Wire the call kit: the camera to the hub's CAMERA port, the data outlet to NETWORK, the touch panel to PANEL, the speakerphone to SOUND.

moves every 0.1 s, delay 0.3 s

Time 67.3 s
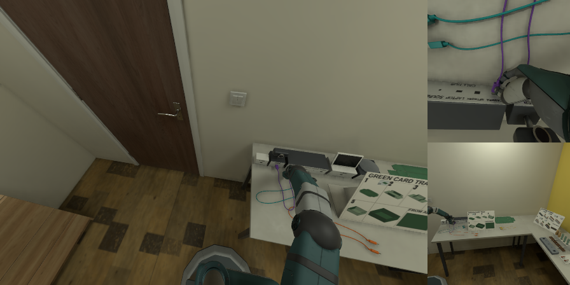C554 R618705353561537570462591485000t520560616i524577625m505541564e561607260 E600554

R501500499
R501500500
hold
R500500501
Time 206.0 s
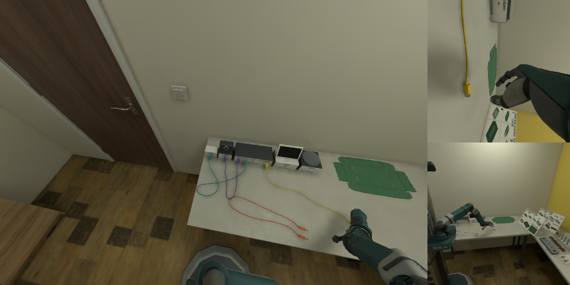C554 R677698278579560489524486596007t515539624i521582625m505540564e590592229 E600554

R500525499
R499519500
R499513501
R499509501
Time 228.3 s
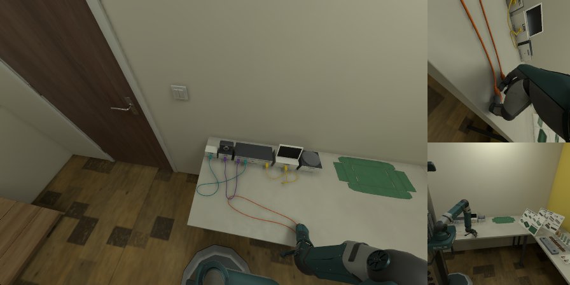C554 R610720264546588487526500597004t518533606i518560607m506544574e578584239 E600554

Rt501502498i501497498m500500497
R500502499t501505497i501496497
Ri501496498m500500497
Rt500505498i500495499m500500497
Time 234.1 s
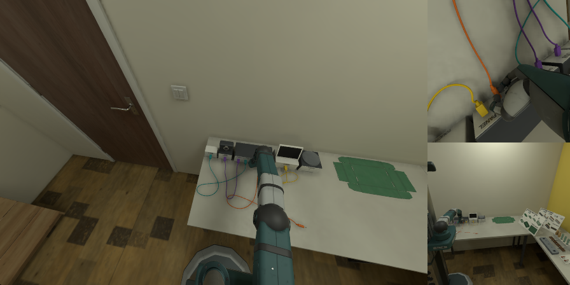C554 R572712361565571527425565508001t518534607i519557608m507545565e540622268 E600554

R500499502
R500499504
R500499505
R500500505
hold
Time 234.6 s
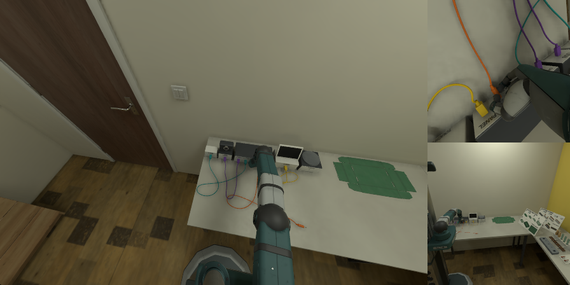C554 R572712362565571527425565508001t518534607i519557608m507545563e540623268 E600554

hold
hold
Rt499505498i500496498
Rt500502499i500499499
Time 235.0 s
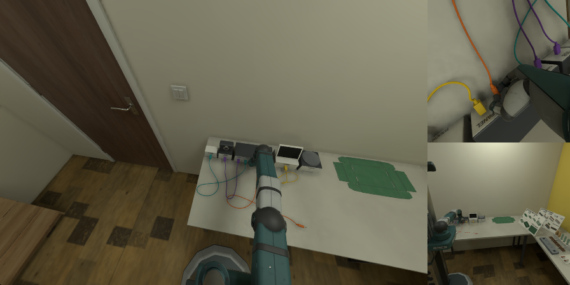C554 R571712363565571527425565508001t519534607i519556607m507545563e540629268 E600554

Rt500499500i500501500
Rt500496500i500503500
Rt500494500i500505500
R500500500t499495501i499507500m500499505
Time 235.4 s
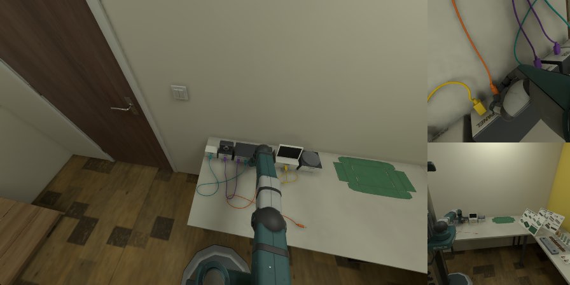C554 R572712363565571527425565508001t519534607i519557608m507545563e540629268 E600554

Rt499498500m500498507
Rt499500500m500499507
Rm500500506
R500500498
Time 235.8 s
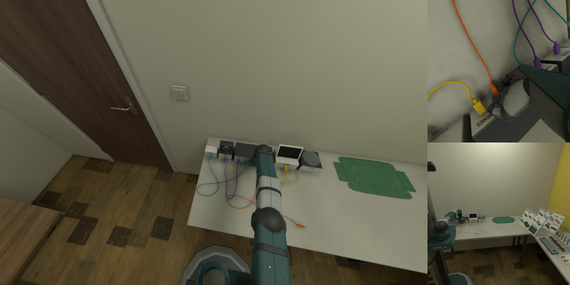C554 R572712363565571527425565508009t519529607i519562607m507544564e540629267 E600554

R500500496
R500501493m500500502
R499501491
R499501490
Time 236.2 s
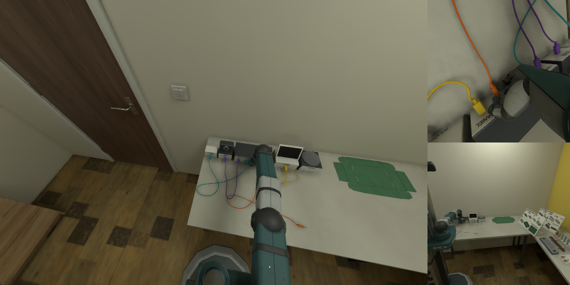C554 R571712363565571527425565508010t518529607i518565608m507543573e540628268 E600554

R499500490
R499500491
R499500494
hold
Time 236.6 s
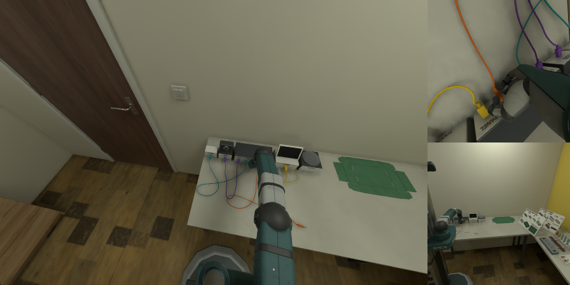C554 R571713360565571527425566508010t518529607i518565608m507543575e540619268 E600554

hold
hold
R500500497
R500500495
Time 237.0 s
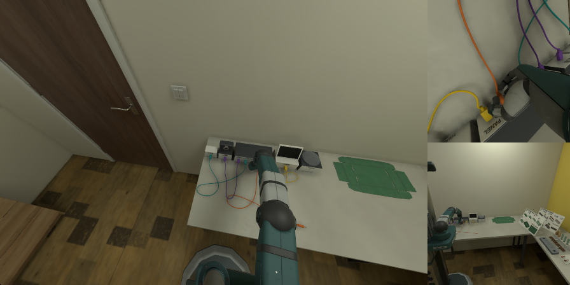C554 R571713357565571527425566508010t518529607i518565608m507543575e540614268 E600554

hold
hold
hold
Rt500505500i500495500
hold
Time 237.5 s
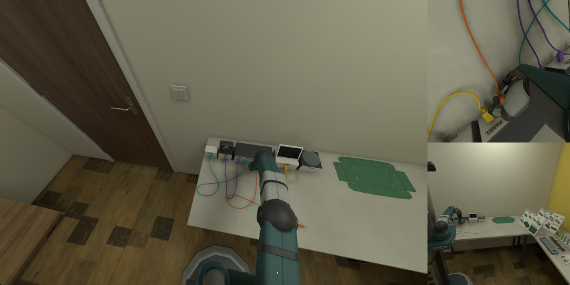C554 R571713356565571527425566508010t518529607i518565608m507543575e540612268 E600554

Ri500495500
Rt500502500i501495500
Ri501495500
Rt500497500i501495500
Ri500495500
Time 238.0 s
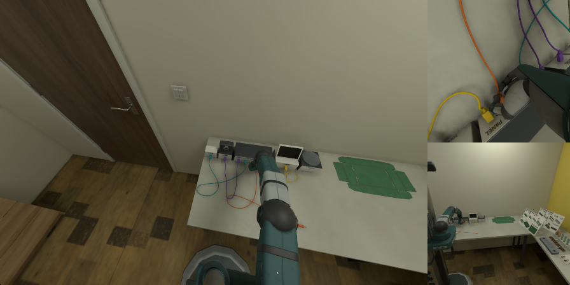C554 R571713356565571527425566508003t518533607i518560608m507543575e540612268 E600554

Ri500495500
Ri501495500
Ri501495499
R500499500i500497499
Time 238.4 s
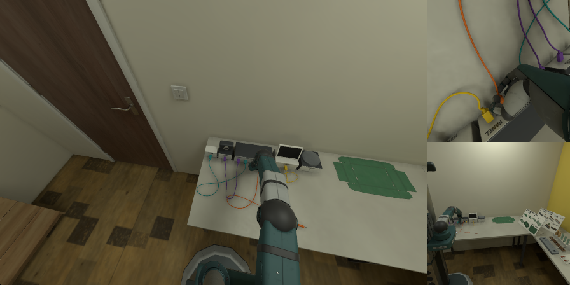C554 R571713356565571527425566508002t518532607i519555608m507543575e540612268 E600554

Rt500504498i500497497m500500499
Rt500509496i501493495m500500497
Rt501512494i502490493
Rt501511495m500500497
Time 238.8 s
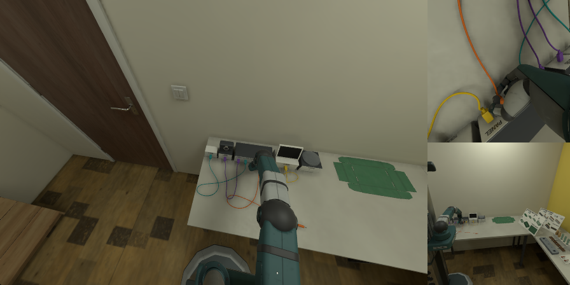C554 R571713356565571527425566508001t518531607i519551608m507543575e540612268 E600554

R499500502i502490494m500500497
R499500503t501510495i502489494m500500497
R500500505m500500497
R501500506t501511495m500500497
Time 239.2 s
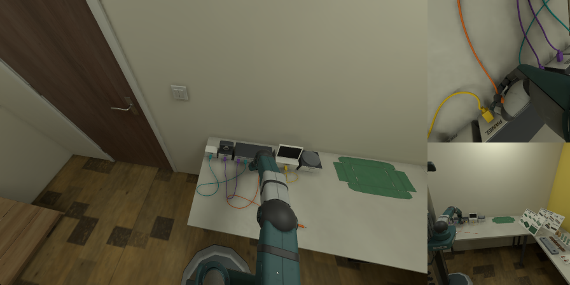C554 R571713356565571527425566508000t518535606i520551607m507543572e540612268 E600554

R501500507500500500500m500500497
R502500508m500500497
R503499509m500500497
R503500509
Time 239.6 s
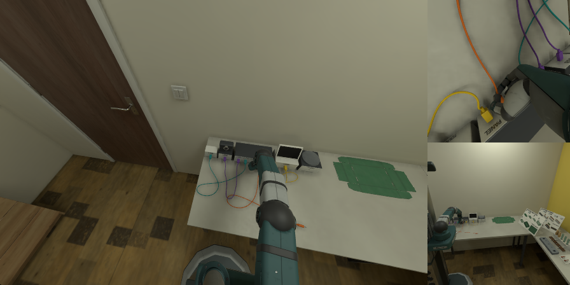C554 R571713358565571527425565508000t518535606i519550607m507543568e540614269 E600554

R502499509
R502499508m500501499
hold
hold
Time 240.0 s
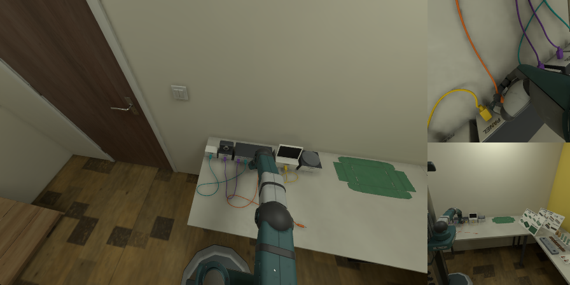C554 R572713359565571527425565508000t519535606i519550607m507543564e540618269 E600554

R501497506
R500496504t498507497i501495497m500500502
R498494503t498500500i499506500m499500504
R497490501t498495502i499513500m499500507
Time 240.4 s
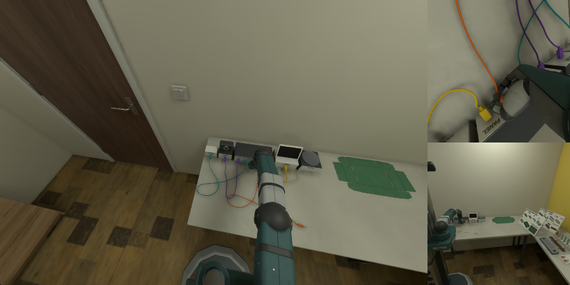C554 R572714360565571527425565508000t520535605i519550607m507544563e540620269 E600554

R494485499500499500500t497494501i498513501m500499505
R492482497t498494501i498511501m500500503
R492478494499499500500t499498500i499504501m500500502
R494473492i500501500m500500504
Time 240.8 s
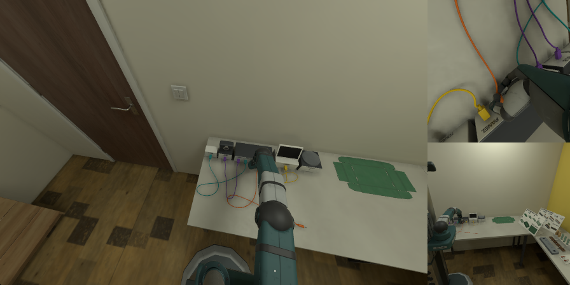C554 R571712359565571527425565508001t519534606i519556607m506544567e540615269 E600554

R496474493i500499500
R498480494
R500489497i500499500m500500501
Rt501501500i500499500
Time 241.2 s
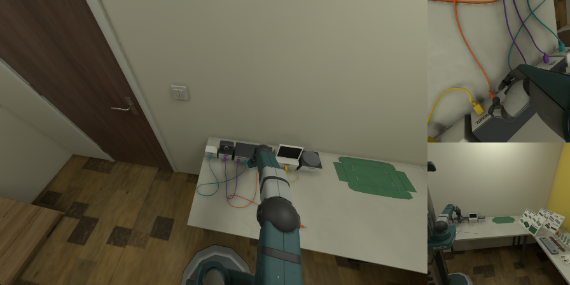C554 R568703357564571528425565507011t517529607i517566608m506544572e538603268 E600554

hold
hold
R505500491502505501500t500498500i500502500
R511501480504510501500
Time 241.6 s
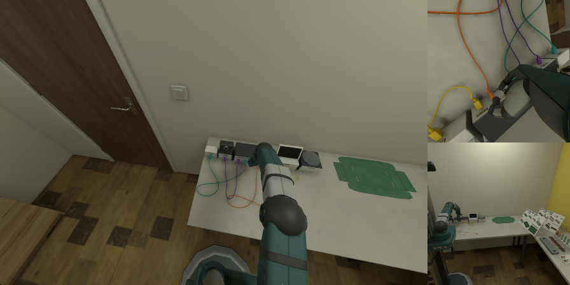C554 R567698356564571528425565507010t517529607i517565608m506543574e538597267 E600554

R518503467507517502500
R523505458510523503500
R527505453511526504500
R528505452511526505500
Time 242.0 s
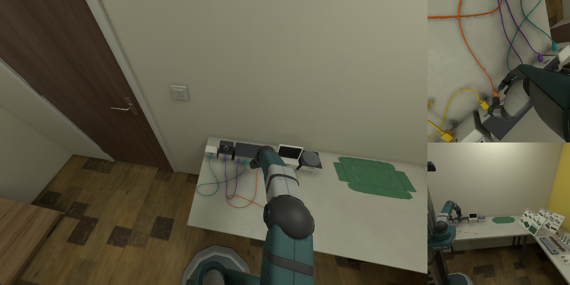C554 R570698350566571524425564516012t517528607i517566608m506544574e539593266 E600554

R528505451511527505500
R528505450512527505500
R528504450512527505500
R529504451512527505500
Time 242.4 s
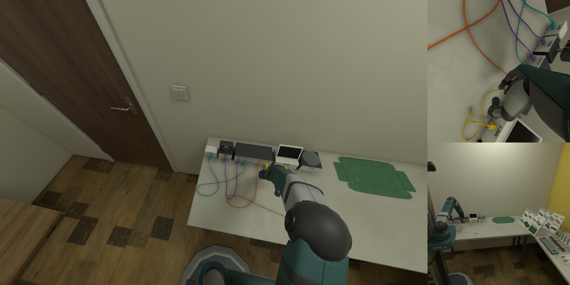C554 R581700331568572511434554552012t517528607i517567608m506544574e545580259 E600554

R530505453513527505500
R531506453514527505500
R531506452514527505500
R531506451514527505500
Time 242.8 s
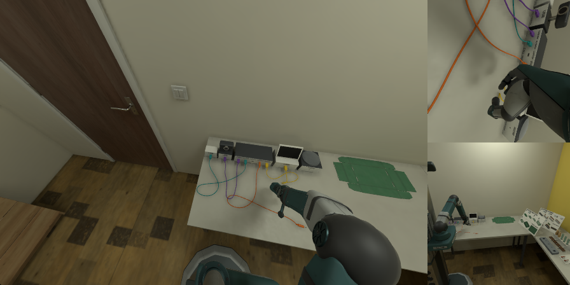C554 R592702311564577499457538582012t517528607i517567608m506544574e553573252 E600554

R530506450515527505500
R528506452515526504500
R523505461512521503500
R518503471509515502500
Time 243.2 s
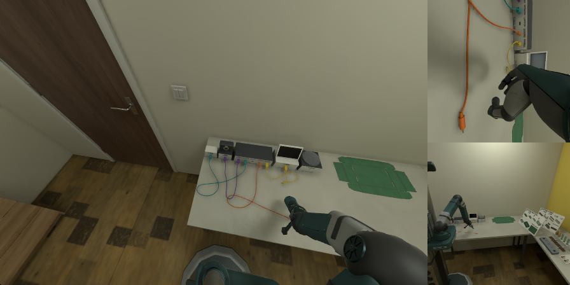C554 R604705291556583491490517598012t517528607i517567608m506544574e562571245 E600554

R511501484505508501500
R504500493
hold
R501500499
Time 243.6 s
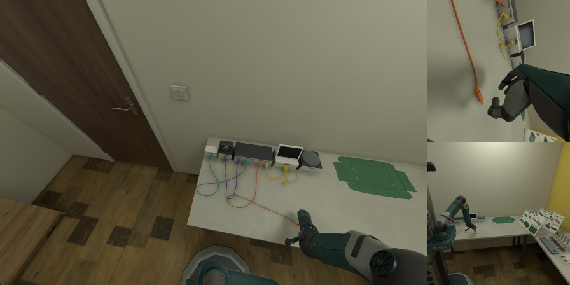C554 R612707277549586491518500598013t517528607i517567608m506544574e571573239 E600554

R501500500500500500500
hold
R500503500
R499509500
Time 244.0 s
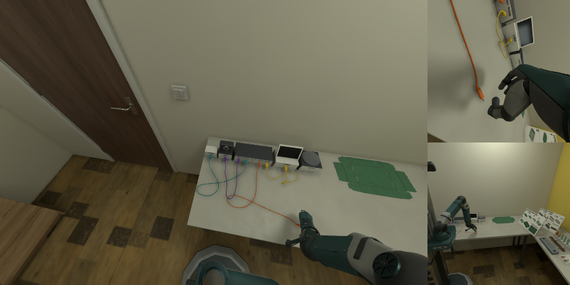C554 R612707276550586491518500598013t517528607i517567608m506544574e572573239 E600554

R499516500
R499522500
R499522500
R499519500
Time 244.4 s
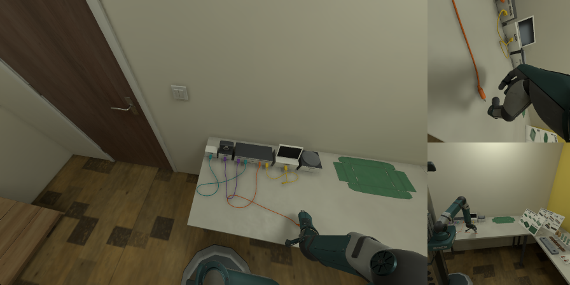C554 R612709277549586491518500598013t517528607i517567608m506544574e572575239 E600554

R500514500
R500510500
hold
R499502500
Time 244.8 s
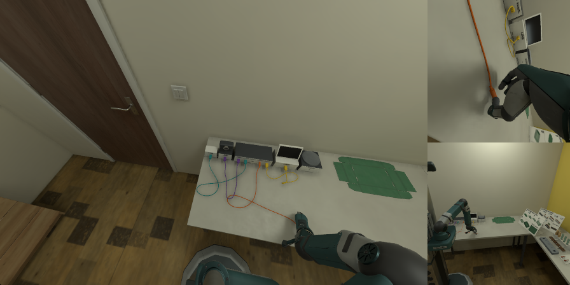C554 R612718276549586491518500598013t517528607i517567608m506544574e575582242 E600554

hold
hold
hold
R500501500
R501502500
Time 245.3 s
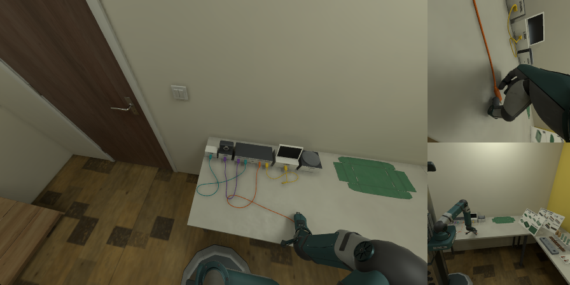C554 R612720277549586491518500598013t517528607i517567608m506544574e575585243 E600554

R501504499
R500500500
hold
hold
hold
